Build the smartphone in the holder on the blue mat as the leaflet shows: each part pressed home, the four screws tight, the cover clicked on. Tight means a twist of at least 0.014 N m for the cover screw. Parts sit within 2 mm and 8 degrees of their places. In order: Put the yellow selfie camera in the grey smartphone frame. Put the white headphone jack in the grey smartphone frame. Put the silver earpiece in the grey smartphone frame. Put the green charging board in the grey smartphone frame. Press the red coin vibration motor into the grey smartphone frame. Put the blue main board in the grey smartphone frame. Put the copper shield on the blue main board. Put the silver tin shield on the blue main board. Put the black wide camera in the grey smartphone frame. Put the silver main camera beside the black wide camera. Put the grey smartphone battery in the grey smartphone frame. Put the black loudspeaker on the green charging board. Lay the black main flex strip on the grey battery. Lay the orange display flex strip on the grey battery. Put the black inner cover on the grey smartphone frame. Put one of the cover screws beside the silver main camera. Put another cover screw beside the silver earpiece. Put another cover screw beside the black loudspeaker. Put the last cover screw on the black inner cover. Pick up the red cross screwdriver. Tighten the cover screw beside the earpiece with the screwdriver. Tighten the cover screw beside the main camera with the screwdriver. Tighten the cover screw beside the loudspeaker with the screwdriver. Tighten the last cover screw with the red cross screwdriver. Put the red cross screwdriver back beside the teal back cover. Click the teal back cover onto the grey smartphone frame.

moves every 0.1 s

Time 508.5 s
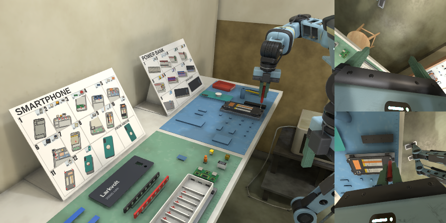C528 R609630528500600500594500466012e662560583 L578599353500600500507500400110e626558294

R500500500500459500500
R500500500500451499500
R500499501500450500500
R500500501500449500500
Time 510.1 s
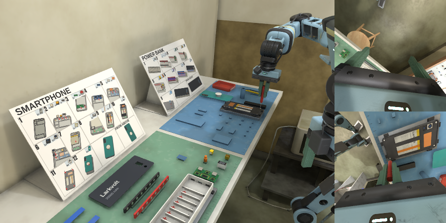C528 R609630529500600500413500549012e662560583 L578599353500600500507500400110e626559294

R500500501500449500500
R500500500500449500500
R500500500500449500500e499497500
R500500500500450500500
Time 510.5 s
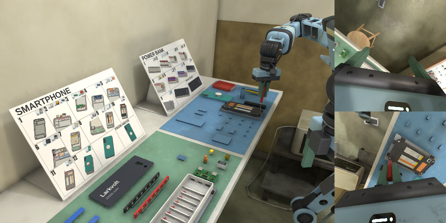C528 R609630529500600500403500475012e662560583 L578599353500600500507500400110e626559294

R499500500500450500500
R500501499500449499500
R500500499500449500500
R500500500500449500500
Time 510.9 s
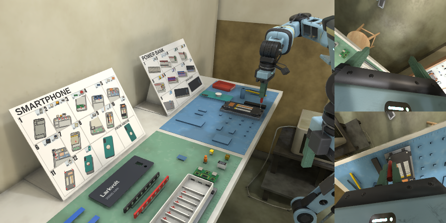C528 R609630529500600500448500415012e662560583 L578599353500600500507500400110e626558294

R500500500500450500500e499497500
R500500500500450500500
R500500500500450500500
R501500500500449500500
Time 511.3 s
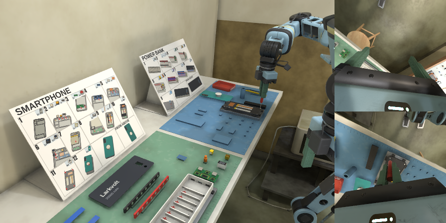C528 R609630529500600500521500402012e661559583 L578599353500600500507500400110e626558294

R500499500500453500500
R500500500500470500500
hold
hold
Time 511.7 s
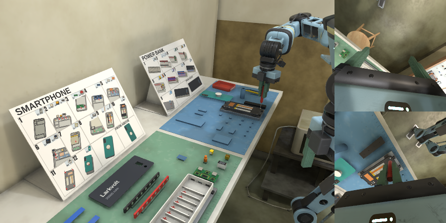C528 R609630529500600500562500422012e661559583 L578599353500600500507500400110e626558294

R500500500500500500500
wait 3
R500501500
R500502500
R500502500500503500500
R500501500500521500500
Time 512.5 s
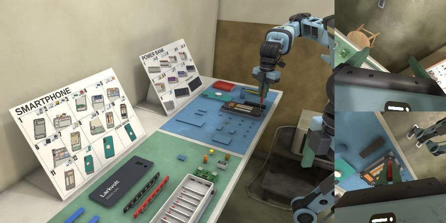C528 R609630529500600500561500421012e661559583 L578599353500600500507500400110e626558294

R500501501500541500500e500498500
R500501501500549500500
R500501500500551500500
R500502500500550500500
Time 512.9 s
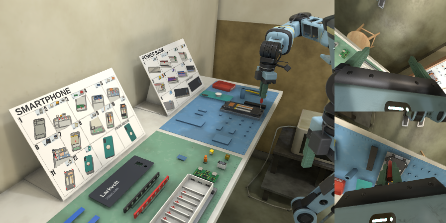C528 R609630529500600500498500400012e661559583 L578599353500600500507500400110e626558294

R500501500500551500500
R499501500500551500500
R499501500500551500500
R500501500500551501500e501498500
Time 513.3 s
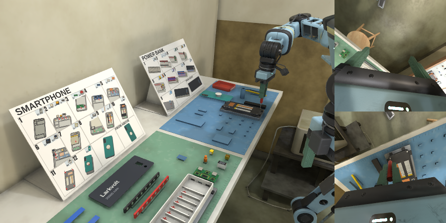C528 R609630529501600500429501430012e661560583 L578599353500600500507500400110e626558294

R500501500500551501500
R500501500500551500500
R500501500499550500500
R500501500500551500500
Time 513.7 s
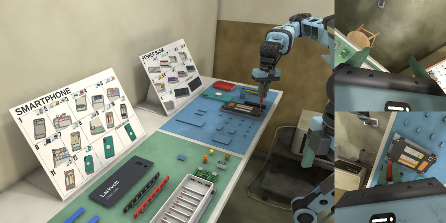C528 R609630529500600500400500498012e662560583 L578599353500600500507500400110e626558294

R501501499500551500500
R501501499500550500500
R501502499500551500500e500498501
R500502500500551500500
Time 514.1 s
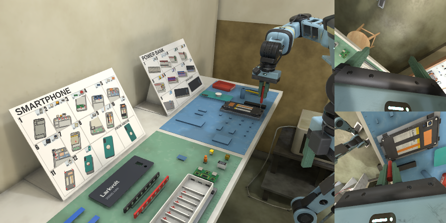C528 R609630529500600501427500568012e662560583 L578599353500600500507500400110e626558294

R500501499500551500500
R500501499500551501500
R500501499500551501500
R500501500499551500500
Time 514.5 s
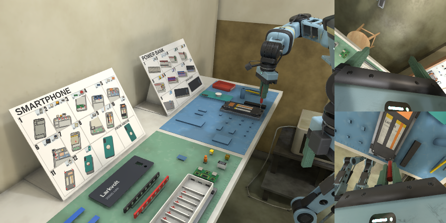C528 R609630529500600501495499600012e662560583 L578599353500600500507500400110e626558294

R500501500499551500500e500498500
R500501499500551500500
R500501499500550500500
R501501499500551500500
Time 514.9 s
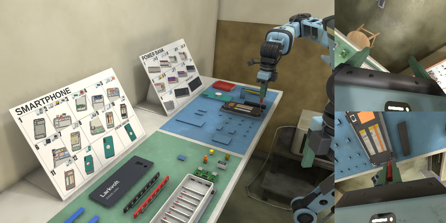C528 R609630529500600500566500575012e662560583 L578599353500600500507500400110e626558294

R500501500500551500500
R500502499500551500500
R500502499500550500500
R500501500500551500500e500498500
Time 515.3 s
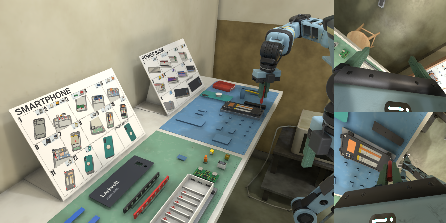C528 R609630529500600501600500508012e661561583 L578599353500600500507500400110e626558294

R500502500499547500500
R499502500499529500500
R500501499500511500500
hold
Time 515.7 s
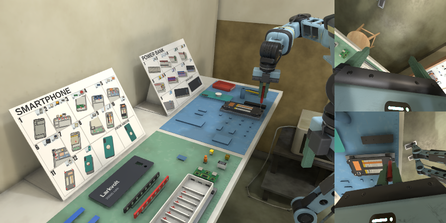C528 R609630529500600500593500463012e661560583 L578599353500600500507500400110e626558294

R500502500
hold
R500500500
R499499500
R499499500
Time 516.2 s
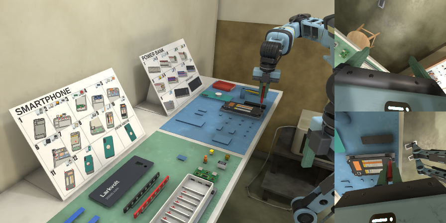C528 R609630529500600500593500463012e661560583 L578599353500600500507500400110e626558294

R500499500500496500500
R501499500500478500500
R501499500500459500500
R500499500500451500500
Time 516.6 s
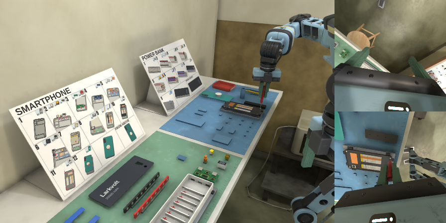C528 R609630528500600500600500495012e662560583 L578599353500600500507500400110e626558294

R500500500500450500500
R500500500500449500500e500497501
R501499500500450500500
R500499500500449500500
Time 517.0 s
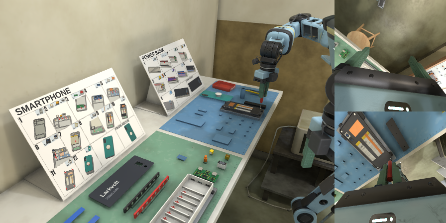C528 R609630529500600500576500564012e662560583 L578599353501600500507500400110e626558294

R500500500500449500500
R500500500500450500500
R500500500500449500500
R501500501500449500500
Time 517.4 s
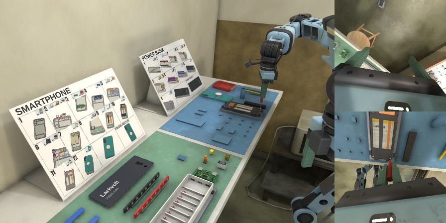C528 R609630529500600500510500600012e662560583 L578599353500600500507500400110e626558294

R500500501500449500500e501497500
R500500500500449500500
R500500500500449500500
R500501500499449500500
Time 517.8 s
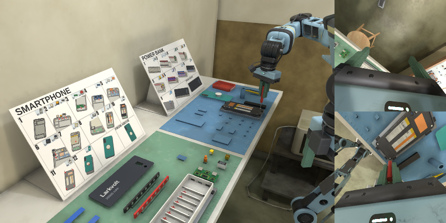C528 R609630529500600500438500579012e662560583 L578599353500600500507500400110e626558294

R500500500499449500500
R500500500500449500500
R499500500501450500500
R499500500500449500500e497497500
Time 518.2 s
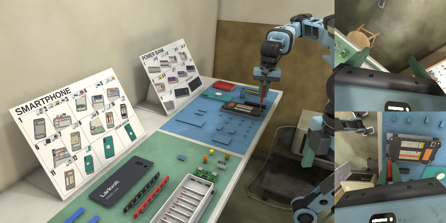C528 R609630529500600500401500514012e663560583 L578599353500600500507500400110e626558294

R500500500500449500500
R500499500500449500500
R500499500500450500500
R499500500500450500500
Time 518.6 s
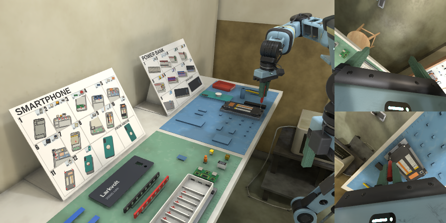C528 R609630529500600500419500441012e662560583 L578599353500600500507500400110e626558294

R500500500500449500500
R500500500500449500500e498497500
R500500500500449500500
R499500500500449500500
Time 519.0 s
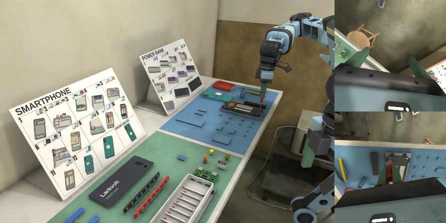C528 R609630529500600500482500402012e662559583 L578599353500600500507500400110e626558294

R500500499500449500500
R500500499500449500500
R501500500501453500500
R501500500500471500500
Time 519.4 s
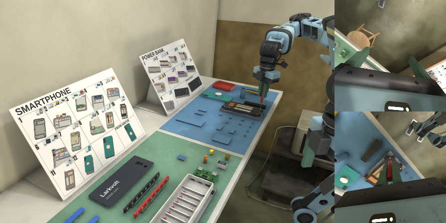C528 R609630529500600500555500416012e661559583 L578599353500600500507500400110e626558294

R500500500500490500500
hold
hold
R500501500
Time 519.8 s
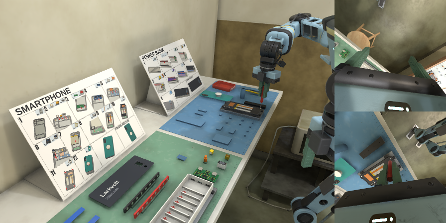C528 R609630529500600500562500421012e661560583 L578599353500600500507500400110e626558294

hold
R500502500
R500502500500503500500
R500501500500521500500
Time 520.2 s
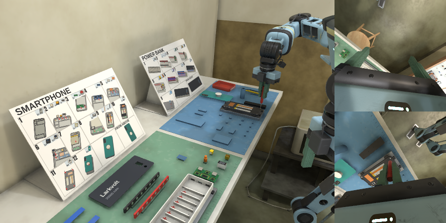C528 R609630529500600500557500418012e661560583 L578599353500600500507500400110e626558294

R500501500500540500500e500497500
R500501500500549500500
R500501500500551500500
R500501501500551500500
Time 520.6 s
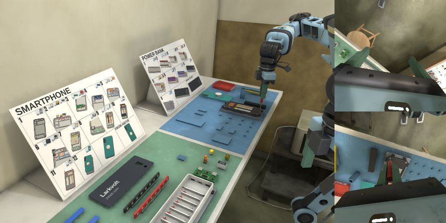C528 R609630529500600500488500401012e661559583 L578599353500600500507500400110e626558294

R500501501500550500500
R500501500500551500500
R500501500500552500500
R500501500500551500500e501498501
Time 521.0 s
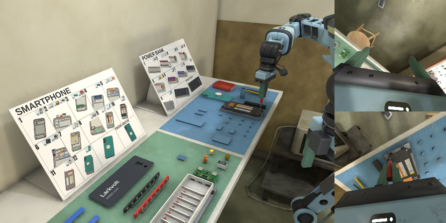C528 R609630529500600501422501437012e661560583 L578599353500600500507500400110e626558294

R500501500499551500500
R500501500500550501500
R501501500500551500500
R500501500500551500500
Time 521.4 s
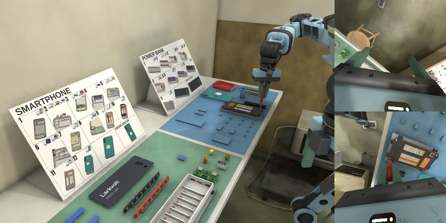C528 R609630529500600500400500509012e662560583 L578599353500600500507500400110e626558294

R500501500500550500500
R500501500500550500500
R500501500500551501500e500498500
R500501499500551501500
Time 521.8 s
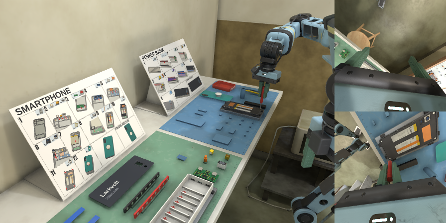C528 R609630529500600501434500575012e662560583 L578599353500600500507500400110e626558294

R500501499500551500500
R501501500500551500500
R501501500499551500500
R501501500499551500500
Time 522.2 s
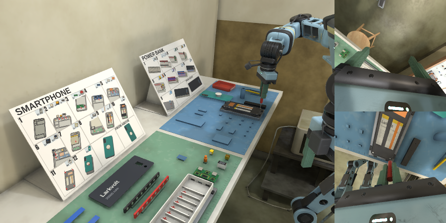C528 R609630529500600500505500600012e662560583 L578599353500600500507500400110e626558294

R500501499500551500500
R500501499500551500500e497498500
R500501499500550500500
R500501499500551500500
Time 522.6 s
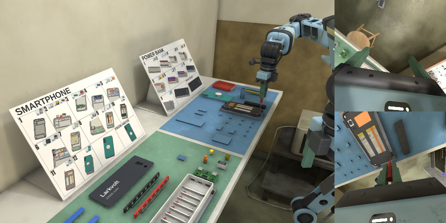C528 R609630529500600500573500569012e662560583 L578599353500600500507500400110e626558294

R500502499500551500500
R500501500499551500500
R500501500499551500500
R500501499499551500500e499498500
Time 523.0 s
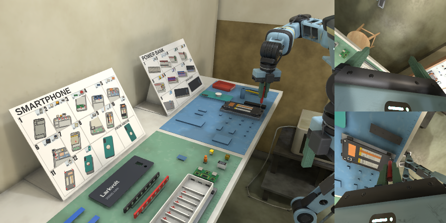C528 R609631529500600500600500498012e662561583 L578599353500600500507500400110e626558294

R500501499500547500500
R499501499500529500500
R500501499499510500500
R500501500
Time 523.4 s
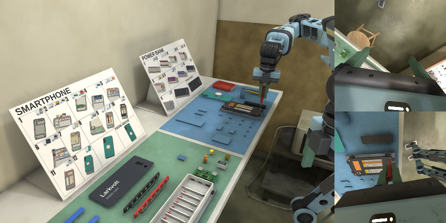C528 R609630528500600500593500463012e661560583 L578599353500600500507500400110e626559294

hold
hold
R500500500
R500498500
hold
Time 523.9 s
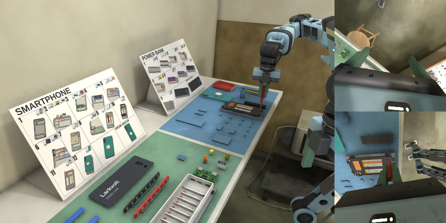C528 R609630528500600499593500463012e662560583 L578599353500600500507500400110e626559294

R500499500500496500500
R500499500500479500500
R500500500500460500500
R500500500500451500500
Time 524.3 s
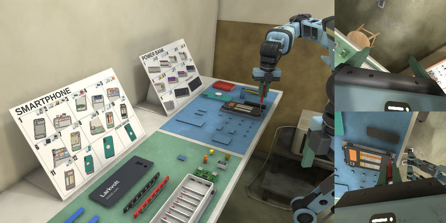C528 R609630528500600499600500503012e662560583 L578599353500600500507500400110e626559294

R500500500500449500500
R500500500500449500500
R500500500500450501500e501497500
R500500500500450501500
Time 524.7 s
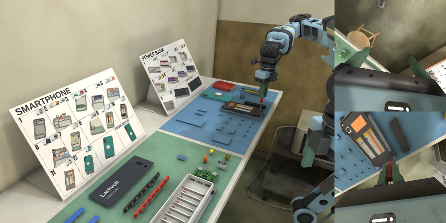C528 R609630528500600500570500572012e662560583 L578599353500600500507500400110e626559294

R500499500500450500500
R501500500500450500500
R501500501500449500500
R500500501500449500500
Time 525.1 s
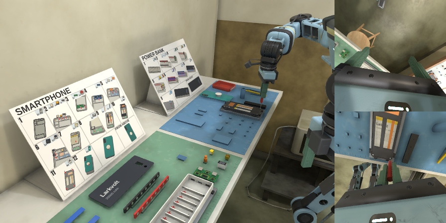C528 R609630529500600500501500600012e662560583 L578599353500600500507500400110e626558294

R500500500500449500500
R500500500500450500500e500497500
R500500500500450500500
R499500501500449500500
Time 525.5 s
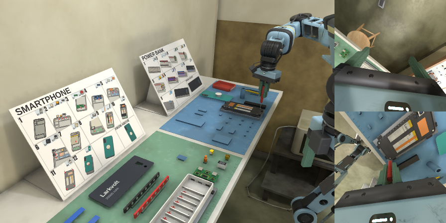C528 R609630529500600500431500573012e662560583 L578599353500600500507500400110e626558294

R500501500500449500500
R499499500500449500500
R500499500500449500500
R500500500499450500500
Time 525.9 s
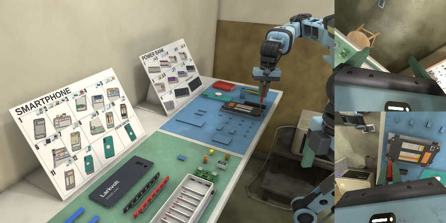C528 R609630529500600500400500505012e662560583 L578599353500600500507500400110e626558294

R500501500500449500500e499497500
R499500500500449500500
R499499500500449500500
R500500500500450500500
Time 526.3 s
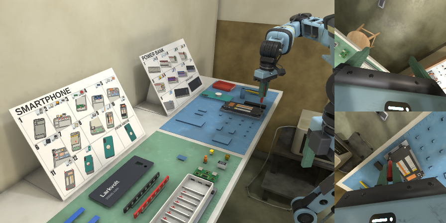C528 R609630529500600500425500434012e662560583 L578599353500600500507500400110e626558294

R500500500500449500500
R501500500500449500500
R501500500500449500500e498497500
R500500499500449500500
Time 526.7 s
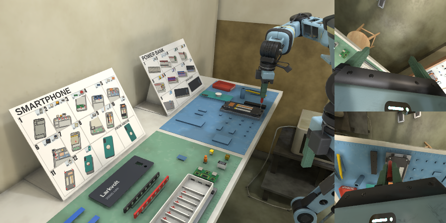C528 R609630529500600500492500400012e662559583 L578600353501600500507500400110e626558294

R500499499500449500500
R500499500500450500500
R500500500500453500500
R500501500500471500500
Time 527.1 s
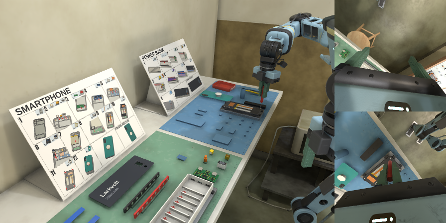C528 R609630529500600500558500419012e662559583 L578599353500600500507500400110e626558294

R500500500500489500500
hold
hold
R500501500500500500500
R500502500
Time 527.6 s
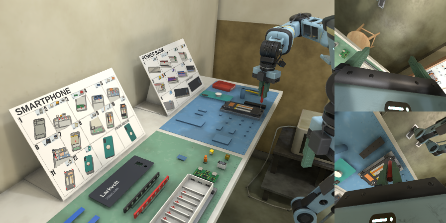C528 R609630529500600500561500421012e662559583 L578599353500600500507500400110e626558294

R500503500
R500502500500503500500
R500501500500521500500
R500501500500540500500
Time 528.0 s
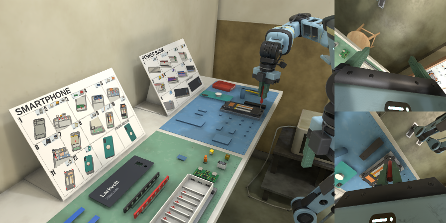C528 R609630529500600500550500414012e661560583 L578599353500600500507500400110e626558294

R500501500500549500500e499498500
R500501500500551500500
R500501500500551500500
R500501501500551500500
